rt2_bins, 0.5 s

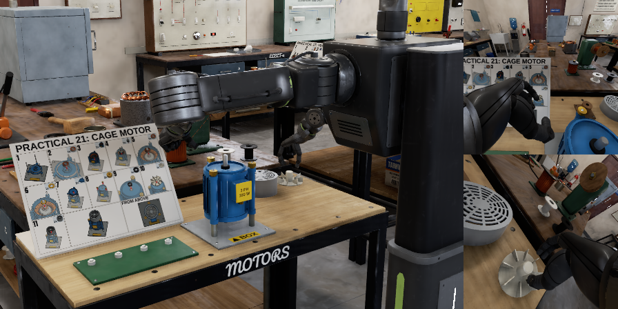R 660 -237 824, 0 0 -100, 94 34 0, 40, tips 12 13 104, 20 66 105, 5 66 105, -8 34 56, -18 33 50. L 474 286 1006, 22 -61 -77, -94 -34 0, 22, tips 14 -15 91, 13 -64 91, 5 -37 62, -9 -33 55, -18 -33 50. Base. Camera -845 1056 1412, 79 -55 -27, -57 -82 -1

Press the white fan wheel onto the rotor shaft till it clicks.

0 128 129 109 127 128 127 127 128 128 128 128 128 128 128 128 128 128 128 128 128 128 128 128 128 128 128 128 128 185 128 128 128 128 128 128 128 128 128 128 128 128 128 128 128 128 128 128
